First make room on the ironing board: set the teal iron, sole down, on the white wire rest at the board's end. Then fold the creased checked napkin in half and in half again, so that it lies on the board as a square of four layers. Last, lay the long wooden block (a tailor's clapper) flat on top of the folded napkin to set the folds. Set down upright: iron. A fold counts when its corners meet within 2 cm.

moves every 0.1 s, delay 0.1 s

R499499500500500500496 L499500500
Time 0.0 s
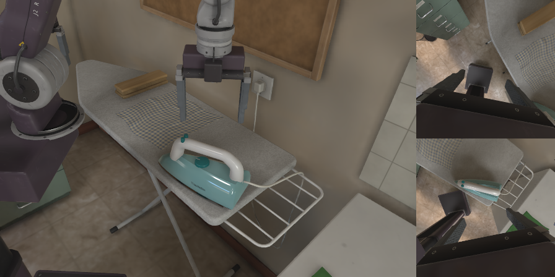C539 R507600389500600500600500497110e447510390 L381613478500600500600500497110e348519429

R498502502500506500500
R497506506500515500494
R496511510500525500500 L499499500
R495515513500533500493
R495517515500538500500
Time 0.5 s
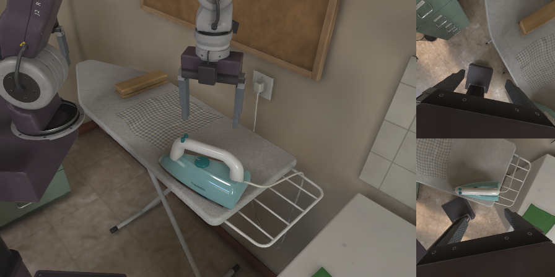C539 R506604393500600500595500470093e447510391 L381613478500600500600500497110e349519430

R495517515500539500493
R495517515500539499500
R495518515500540499493
R494518516501540500500
R494517515501540500494
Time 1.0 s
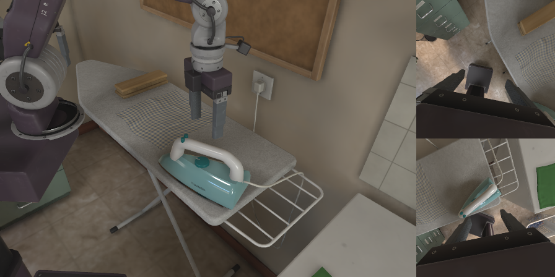C539 R503614401500600499550499414079e449511394 L381613478500600500600500497110e349519430

R495517515501540499500
R495517515500539500493
R495517515500538500500
R495516515501537499500
R496513512501531499500
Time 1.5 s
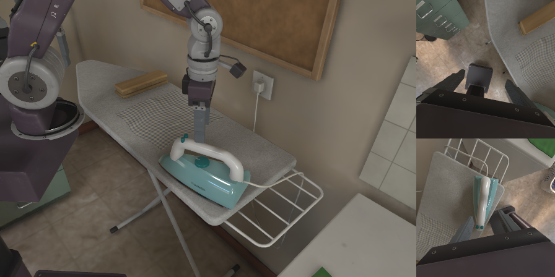C539 R501624409500600499480499402066e453514398 L381613478500600500600500497110e349519430

R496509507501522500500
R497504504500512500500
R499500501500505500497
R499499500501501500497
R499499499501500500497
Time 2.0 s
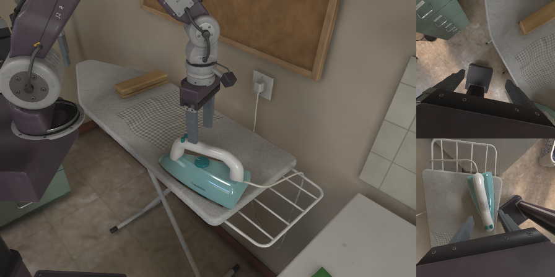C539 R500627412500600500453500412064e455515400 L381613478500600500600500497110e349519430

hold
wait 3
R498499500
hold
R498499499
hold
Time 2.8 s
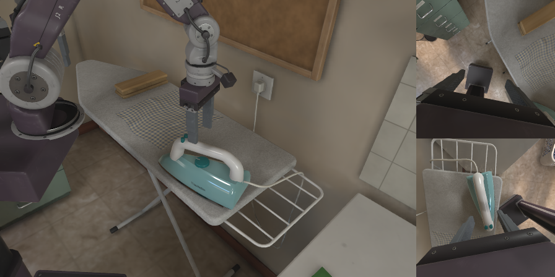C539 R500627412500600500453500412063e455515400 L381613478500600500600500497110e349519430

hold
R499500500499500499500
R500510500498500497500
R501521500497499495500
R501528500497499494500
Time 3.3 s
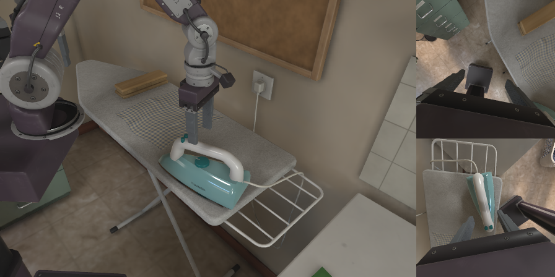C539 R500628412501600499453500412063e456515401 L381613478500600500600500497110e349519430

R501529500496500493500
R501527500496500493500
R500521500498500494500
R499511500499500496500
R499503500
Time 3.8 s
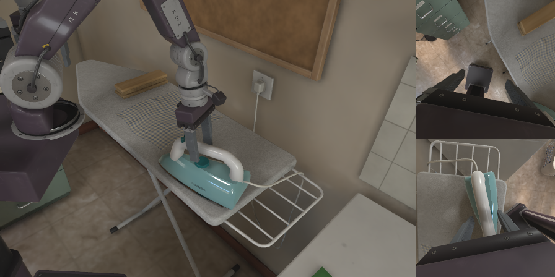C539 R501644412512599493454500411063e462521406 L381613478500600500600500497110e349519430

hold
hold
R499499499500500500460
R499499499500500500460
R499499500500500500460
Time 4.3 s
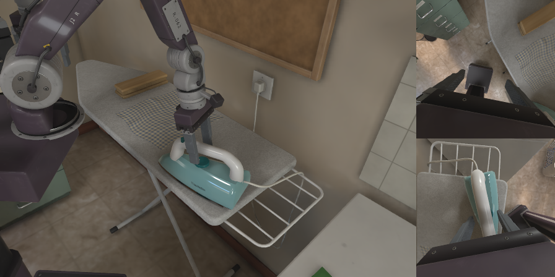C539 R501645412514599493454500411063e462522407 L381613478500600500600500497110e349519430

R499499500500500500460
R500499500501500500471
hold
hold
hold
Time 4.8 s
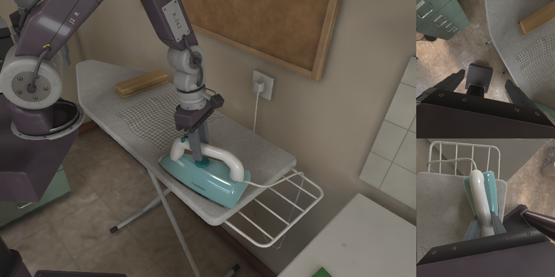C539 R501645412513599493453500412029e463522406 L381613478500600500600500497110e349519430

hold
hold
R500486501
R502475500500498500500
R514471495500491499500
R526472490500483499500
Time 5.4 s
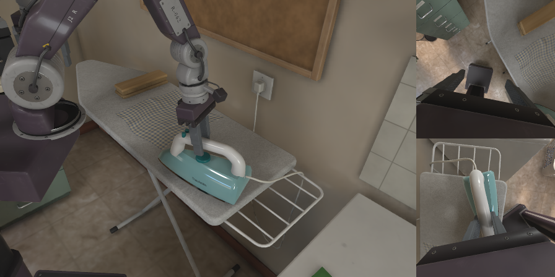C539 R502640412512599493456499410029e460519405 L381613478500600500600500497110e349519430

R536481487500477499500
R541491485500475499500
R543497484500474499500
R543496485500473499500
R542495485500473498500
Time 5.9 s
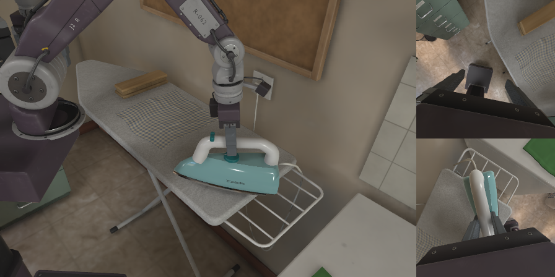C539 R523635406511599501501500400029e467523399 L381613478500600500600500497110e348519429

R541494485500474497500
R542494485500474496500
R542495485501474496500
R543497485501474496500
R541499486500476495500
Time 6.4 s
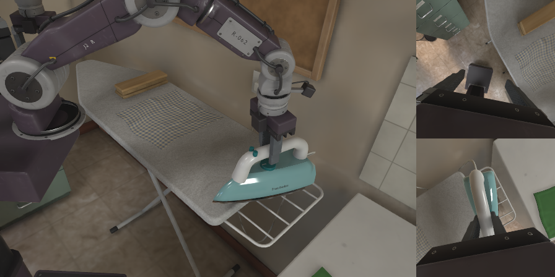C539 R545636399509599508550502413029e479538393 L381613478500600500600500497110e348518429

R530508490500483495500
R517516494501491496500
R505519497500496498500
R500517499500499499500
R498512500
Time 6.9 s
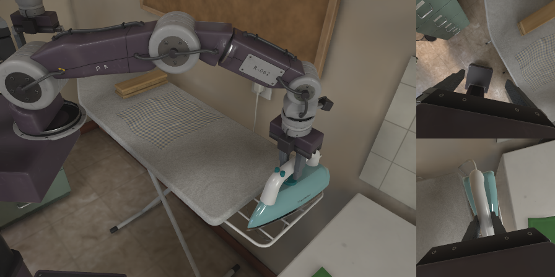C539 R557645396511599510569500428029e488557389 L381613478500600500600500497110e348518429

R498506500
R498500500
hold
hold
hold
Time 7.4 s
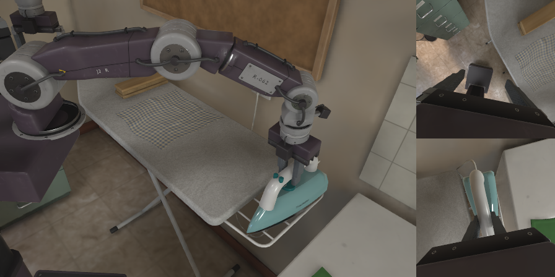C539 R557649396511599510569500427029e489561390 L381613478500600500600500497110e348518429

hold
hold
hold
hold
hold
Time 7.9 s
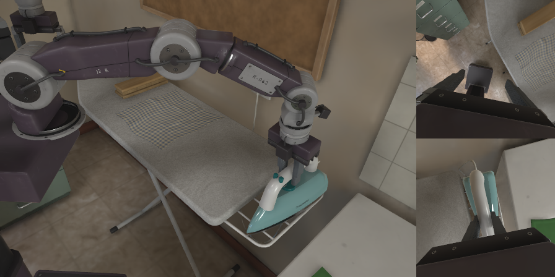C539 R557649396511599510569500427029e489561389 L381613478500600500600500497110e348519429

hold
hold
hold
hold
hold
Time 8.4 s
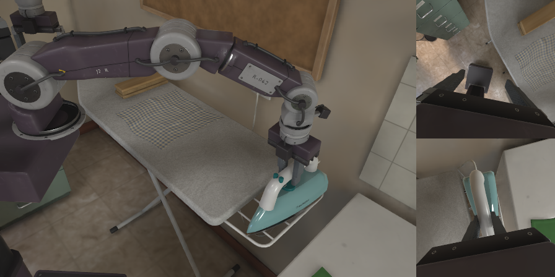C539 R557649396511599510569500427029e489561389 L381613478500600500600500497110e348519429

hold
hold
hold
hold
hold
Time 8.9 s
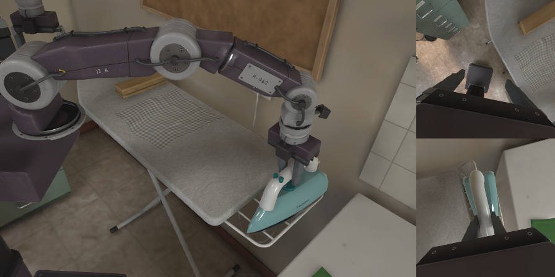C539 R557649396511599510569500427029e489561389 L381613478500600500600500497110e348519429

hold
hold
hold
hold
hold
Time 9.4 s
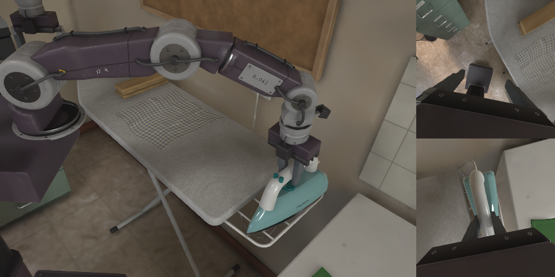C539 R557649396511599510569500427029e489561389 L381613478500600500600500497110e348519429

hold
hold
hold
hold
hold
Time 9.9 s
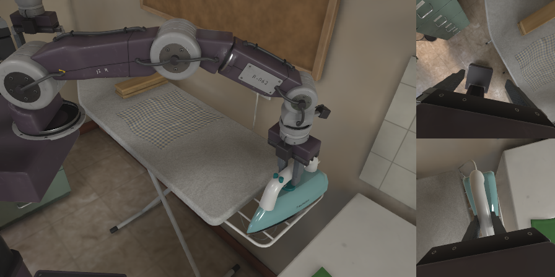C539 R557649396512599511569500427029e489561389 L381613478500600500600500497110e348519429

hold
hold
hold
hold
hold
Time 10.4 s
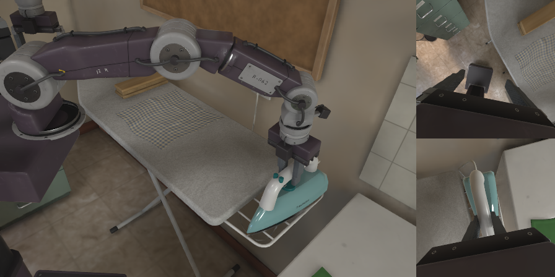C539 R557649396512599511569500427029e489561389 L381613478500600500600500497110e348519429

hold
hold
hold
R498500500500500500531
hold
R497500500
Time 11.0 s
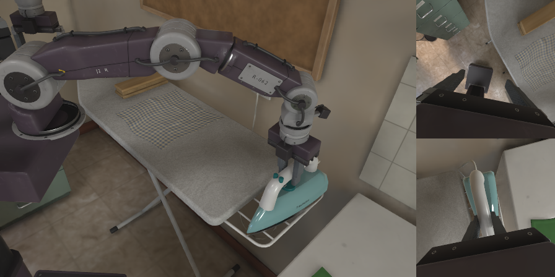C539 R558649396512599511569499427041e489561389 L381613478500600500600500497110e348519429

hold
hold
hold
hold
hold
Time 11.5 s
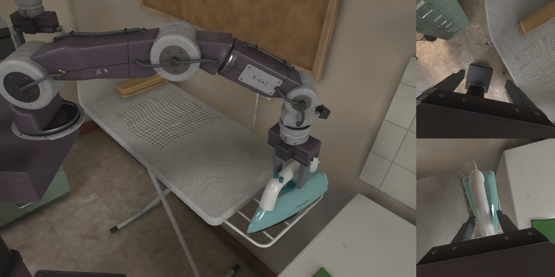C539 R557650396511599511569500427060e489562389 L381613478500600500600500497110e348519430

hold
R498484500
R497469502
R491462512501499500500
R483465526502497500496 L499500500500500500496
R474478541502496499500 L503502502500502499500
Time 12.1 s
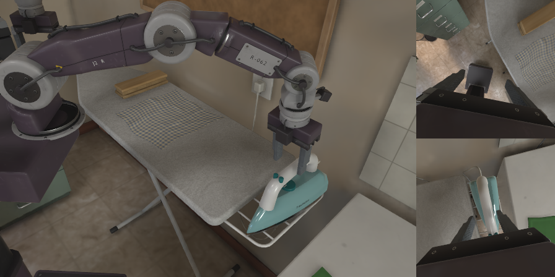C539 R555638399512599512569500428060e487553390 L381613478500600500600500497110e348519430

R469491551502495499494 L508504505501505498492
R466498556503494499500 L514507507502508498500
R466499557503494499497 L518509508502510498490
R466499556503494499500 L521510510502511497500
R466499556504494499500 L523511511503512496490
